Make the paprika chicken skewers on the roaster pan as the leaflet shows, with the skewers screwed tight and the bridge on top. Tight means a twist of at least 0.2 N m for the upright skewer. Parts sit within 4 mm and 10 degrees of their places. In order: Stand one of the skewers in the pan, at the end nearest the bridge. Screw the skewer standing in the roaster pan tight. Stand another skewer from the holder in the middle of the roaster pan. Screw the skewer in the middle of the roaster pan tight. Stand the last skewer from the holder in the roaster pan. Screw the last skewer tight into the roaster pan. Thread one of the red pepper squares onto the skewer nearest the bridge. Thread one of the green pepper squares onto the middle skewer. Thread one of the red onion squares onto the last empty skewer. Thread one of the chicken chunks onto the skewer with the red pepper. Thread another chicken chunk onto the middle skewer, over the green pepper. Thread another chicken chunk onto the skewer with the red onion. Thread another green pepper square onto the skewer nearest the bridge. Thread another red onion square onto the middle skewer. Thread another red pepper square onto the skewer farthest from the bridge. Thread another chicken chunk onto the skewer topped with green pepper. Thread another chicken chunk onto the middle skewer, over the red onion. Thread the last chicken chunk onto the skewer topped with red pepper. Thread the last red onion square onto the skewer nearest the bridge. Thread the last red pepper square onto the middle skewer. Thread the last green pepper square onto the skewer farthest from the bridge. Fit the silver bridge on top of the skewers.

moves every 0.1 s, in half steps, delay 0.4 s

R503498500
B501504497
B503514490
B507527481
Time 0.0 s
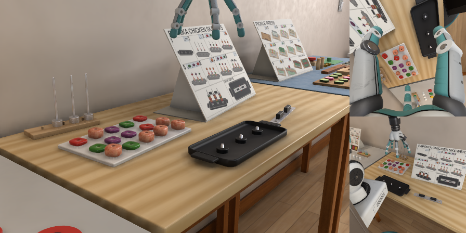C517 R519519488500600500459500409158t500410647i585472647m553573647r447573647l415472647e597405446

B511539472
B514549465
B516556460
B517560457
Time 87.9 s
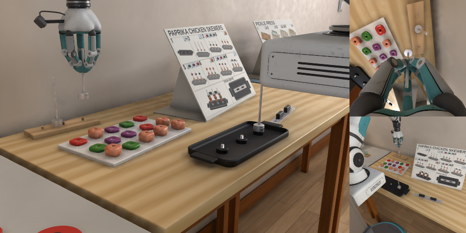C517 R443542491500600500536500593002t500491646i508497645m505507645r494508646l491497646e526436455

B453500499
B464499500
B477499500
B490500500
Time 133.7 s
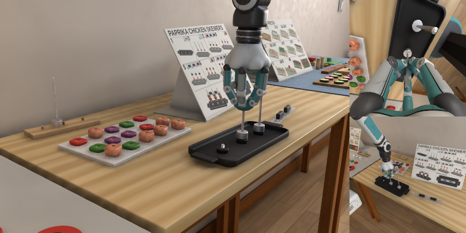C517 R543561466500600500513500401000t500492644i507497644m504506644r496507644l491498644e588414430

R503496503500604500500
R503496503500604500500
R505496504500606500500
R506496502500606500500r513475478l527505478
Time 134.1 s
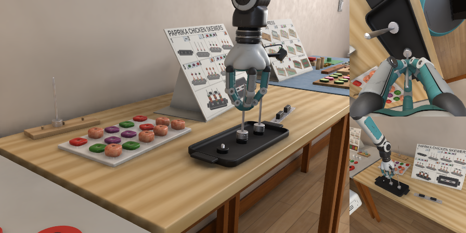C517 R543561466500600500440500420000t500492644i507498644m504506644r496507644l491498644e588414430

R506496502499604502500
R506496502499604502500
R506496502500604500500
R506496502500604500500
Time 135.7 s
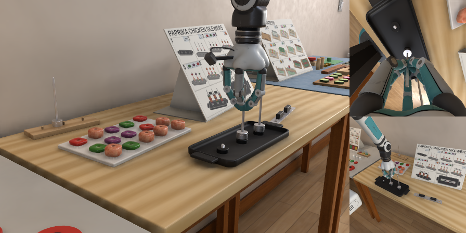C517 R543561466500600500558500582000t500491645i507497645m505505644r496506644l492497644e588414430

R504496499500606500500t501518487l529505476
R503496499500592500500
R503496499500552500500
R502496501500518500500
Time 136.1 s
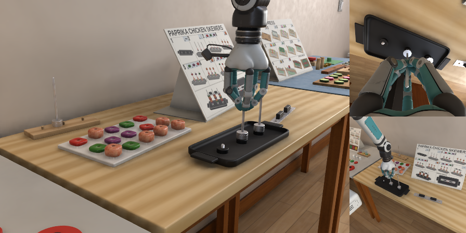C517 R543561466500600500598500518000t500491645i507497645m504505644r495506644l492497644e588414430

hold
hold
hold
Rt501518487m484482481l529504475
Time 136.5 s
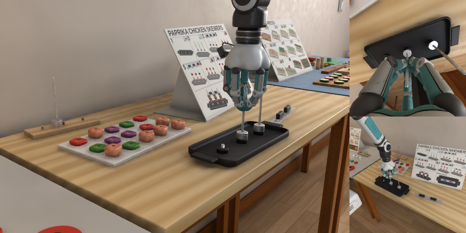C517 R543561466500600500591500458000t500491645i506497644m504505643r495505644l492497644e588414430

Rt501518487
Rt501518487
Rt501518488l529506475
Rt501518488l529507475
Rt501518488i474510477l529508475
Rt501516489i476509480m486483484r513479481l526508478
Rt501508495i488505492m493492493r506489492l513504491
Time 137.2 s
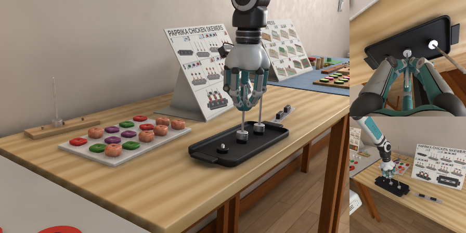C517 R543561466500600500590500457000t500491645i506497644m504505644r494505644l492495644e588414430

Rt500499500i499500500m500499500r500499500l501500500
R502494501i501500500m500501500r499500500l499500500
Rt500499500
Rt500500499i500500499m500500499r500500499l500499499
Rt500498500i501499499m501501499r499501499l499499499
R503498499t500494500i506498499m504505499r497504499l495498499
Rt500493501i509497501m505507501r495508500l491498501
Rt500494501m505507502r496508502l493499502
Rt500496501i506499502l495500502
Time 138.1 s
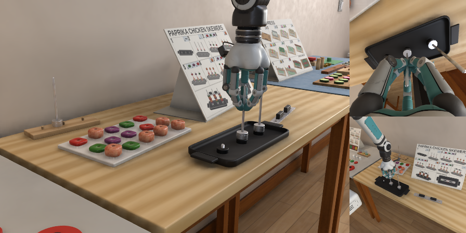C517 R543561466500600500590500457004t500489645i509497645m505507645r493508645l489494645e588414430

Rm502503502
Ri502500501
hold
R502498501500498500500t500499500m501501500
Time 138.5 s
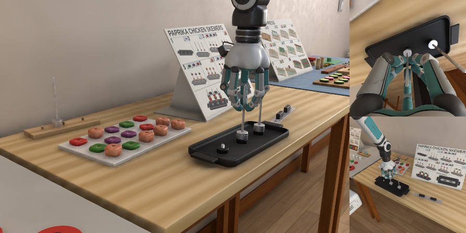C517 R543561466500600500590500457020t500482646i516494646m510514645r489515645l482493646e588414430

R502498501500468500500
R502498501500428500500
R503498499499404502500
R503498499499396502500
R504496501502396501500
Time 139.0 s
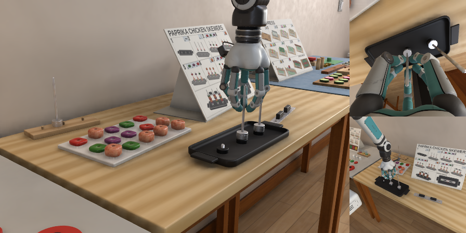C517 R543561466500600500594500465024t500480646i519494647m512516646r488516646l481493646e588414430

R504496501502396501500
R502498501500396500500
R502498501500396500500
R502498501500396500500
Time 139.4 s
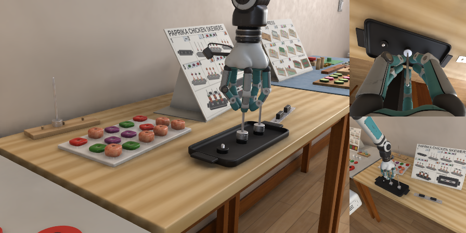C517 R543560466500600500596500529024t500480646i519494647m512516646r488516646l481493646e588414430

R503498499500396500500
R503498499500396500500
R503498499500394500500
R504498501500394500500
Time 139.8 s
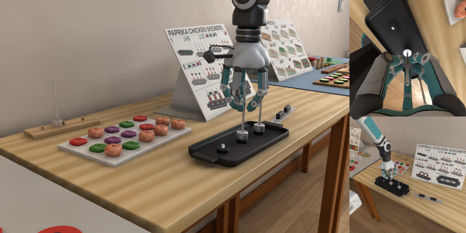C517 R543560466500600500548500588024t500480646i519494647m512516646r488516646l481493646e588414429

R504498501500396500500
R502498501500396500500
R502498501500396500500
R503498499502396501500
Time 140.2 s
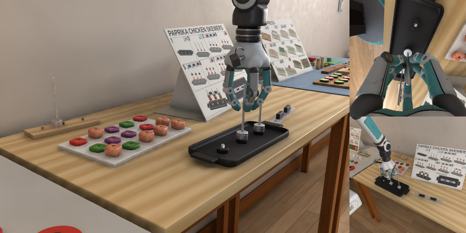C517 R543560466500600500472500596024t500480646i519494647m512516646r488516646l481493646e588414429

R503498499502396501500
R502498501500396500500
R502500501500396500500
R502500501500396500500
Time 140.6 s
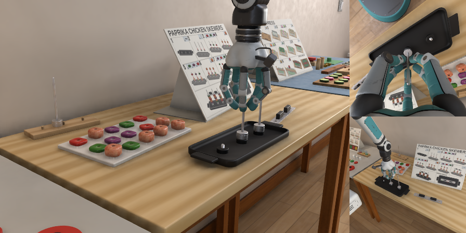C517 R543560466500600500413500549024t500480646i519494647m512516646r488516646l481493646e588414430

R503498499500396500500
R503498499500396500500
R504498499502396501500
R504498501502396501500
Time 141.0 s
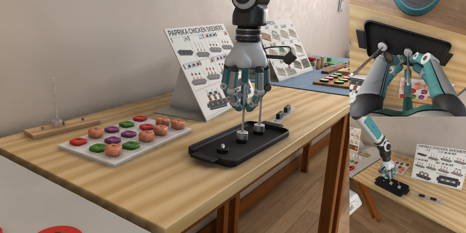C517 R543560466500600500406500465024t500480646i519494647m512516646r488516646l481493646e588414430

R502498501500396500500
R502498501500396500500
R502498501500396500500
R503498499500396500500
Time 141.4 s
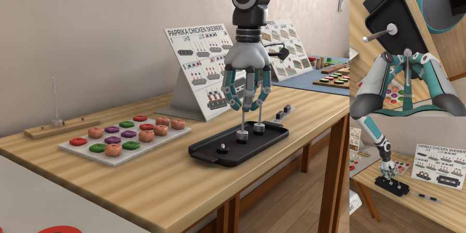C517 R543560466500600500449500414024t500480646i519494647m512516646r488516646l481493646e588414429

R503498499502398501500i499500500
R504500499502430501500t500504500i496501500m497497500r502497500l503502500
R504500501500472500500t500507500i495502500m495494500r504494500l506503500
Rt500510500i495502500m494492500r506492500l509503500
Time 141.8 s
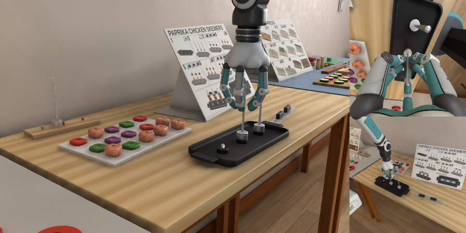C517 R543560466500600500524500403024t500480646i519494647m512516646r488516646l481493646e588414430

R502498501t500505500i495502500m497496500r503496500l504501500
Rt500504500i495502500m497496500r503496500l505501500
Rt500503498i494502497m497495497r503495497l505502497
Rt500501500i498501499m499499500r501499500l501500500
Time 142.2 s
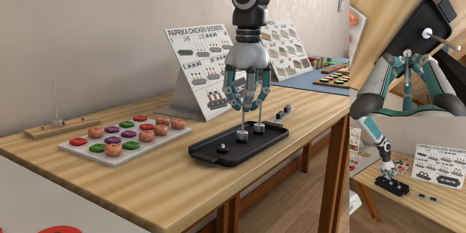C517 R543560466500600500561500421016t500484646i515495647m509513647r490513647l484495646e588414429

Rt500501499i496501498m498497498r502498498l503501498
Rt500507496i487504493m493490493r508491493l511503494
Rt500516490i477508484m486481484r514481484l522507485
R502500501t500520487i471509478m483476478r518477478l527508479
R504498501500502500500t500518488i475507480m485479480r516479480l525508480
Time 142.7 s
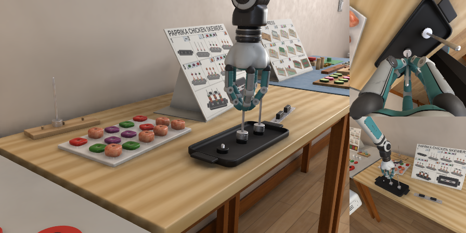C517 R543560466500600500560500420006t500489646i512496647m507509647r493509647l489497646e588414429

R502498501499534502500t500514491i480506485m488483485r513483485l520507485
R502498501499576502500t500515490i479506484m487482484r515482483l522508483
R502498501500600500500t500514491i480506485m488482485r514482484l521508484
R502498501500606500500t500516489i477507482m486480482r516480481l524509481
